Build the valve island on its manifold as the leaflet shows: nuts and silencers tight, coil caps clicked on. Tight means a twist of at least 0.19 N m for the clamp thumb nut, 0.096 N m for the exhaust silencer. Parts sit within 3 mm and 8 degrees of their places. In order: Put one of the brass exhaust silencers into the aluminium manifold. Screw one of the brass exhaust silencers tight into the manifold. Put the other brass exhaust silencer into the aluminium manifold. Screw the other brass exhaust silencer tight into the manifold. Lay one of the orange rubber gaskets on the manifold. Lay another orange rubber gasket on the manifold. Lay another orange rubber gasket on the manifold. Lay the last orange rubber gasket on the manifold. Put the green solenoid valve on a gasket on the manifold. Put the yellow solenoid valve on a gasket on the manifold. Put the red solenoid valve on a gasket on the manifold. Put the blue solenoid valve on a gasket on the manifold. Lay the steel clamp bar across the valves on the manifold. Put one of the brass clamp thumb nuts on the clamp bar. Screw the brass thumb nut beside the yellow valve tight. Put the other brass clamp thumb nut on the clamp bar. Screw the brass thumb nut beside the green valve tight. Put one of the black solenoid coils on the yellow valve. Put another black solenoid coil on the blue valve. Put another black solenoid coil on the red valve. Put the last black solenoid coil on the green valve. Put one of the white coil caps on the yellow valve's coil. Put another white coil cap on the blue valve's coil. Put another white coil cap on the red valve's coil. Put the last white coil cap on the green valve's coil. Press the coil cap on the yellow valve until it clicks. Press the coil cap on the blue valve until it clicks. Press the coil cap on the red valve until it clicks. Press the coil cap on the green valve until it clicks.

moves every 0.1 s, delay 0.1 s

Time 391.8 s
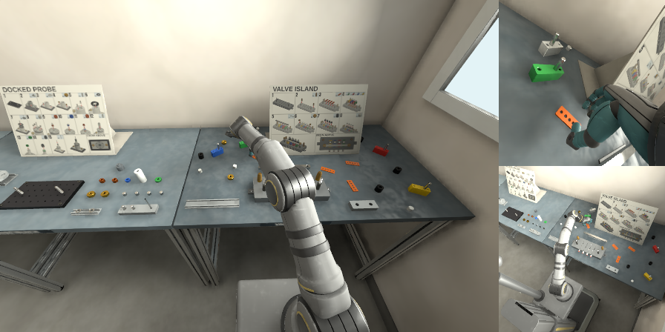C544 R509632408501600501565498576019t514518590i514561592m505537563e522576312

R501518501
R501512500
R501506500
hold
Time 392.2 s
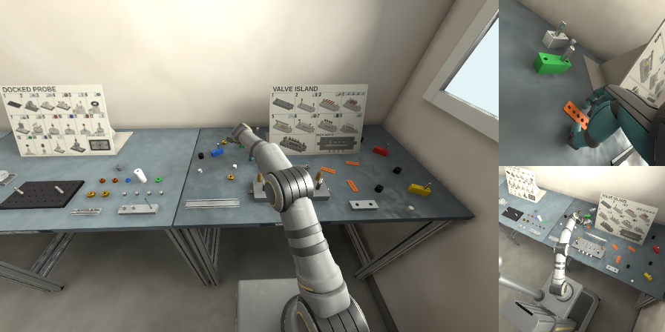C544 R510638408502600501565498576019t514518590i514561592m505537563e521577313

R500501500
Rt501503500i500497500
Rt501505500i500495500
hold
Ri500495500
Ri500496500
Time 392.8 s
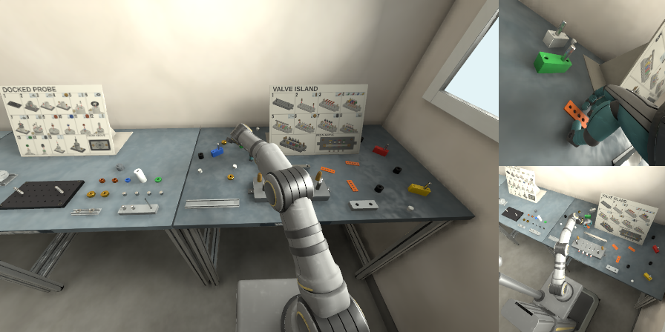C544 R509638408502600501565498576013t514522590i514557591m505537563e521577313

Rt500501500i500496500
Rt500502500i500496501
Rt500503500i500496501
Rt500501500i500500501
